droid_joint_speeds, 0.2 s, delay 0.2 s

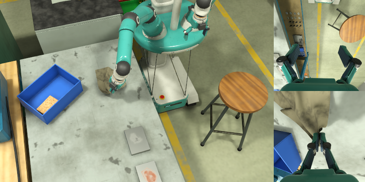R joints 25 40 57 -35 81 33, 497 -538 944, -19 -22 -96, 75 59 -29, 3. L joints -45 39 56 -14 99 44, 435 -64 1151, 0 0 -100, 0 100 0, 96. Torso joints 505. Camera 1357 -680 2222, -53 17 -83, 30 96 1

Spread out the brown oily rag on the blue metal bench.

[-0.06, 0.32, -0.53, 0.10, 0.15, 0.05, 0.97, 0.00, -0.01, 0.01, 0.00, -0.01, 0.00, 0.00, 0.000]
